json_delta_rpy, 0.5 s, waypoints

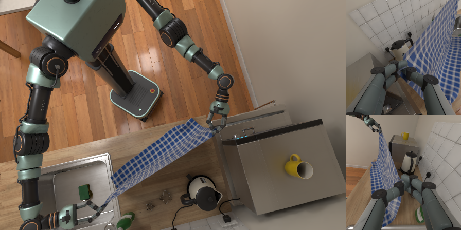R 496 -657 362, 70 59 -40, 70 -69 21, 0, tips 0 5 141, 12 3 147, -12 5 147. L 758 -100 344, 34 -84 -43, -91 -17 -39, 0, tips 0 2 144, 12 1 144, -12 -2 146. Camera 627 -266 1225, -9 14 -99, 85 52 0

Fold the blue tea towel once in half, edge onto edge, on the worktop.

{"right": {"position": {"x": 23.3, "y": -11.6, "z": -27.1}, "rotation": {"roll": -1.4, "pitch": -2.0, "yaw": -4.7}, "thumb": {"thumb_x": 0.0, "thumb_y": 24.6, "thumb_z": -19.2}, "index": {"index_x": 0.0, "index_y": -26.8, "index_z": -17.4}, "middle": {"middle_x": 0.0, "middle_y": -27.3, "middle_z": -16.6}}, "left": {"position": {"x": 24.7, "y": -10.9, "z": -27.0}, "rotation": {"roll": 1.1, "pitch": -3.5, "yaw": 8.0}, "thumb": {"thumb_x": 0.0, "thumb_y": -30.1, "thumb_z": -22.2}, "index": {"index_x": 0.0, "index_y": 20.9, "index_z": -13.0}, "middle": {"middle_x": 0.0, "middle_y": 26.0, "middle_z": -16.6}}}
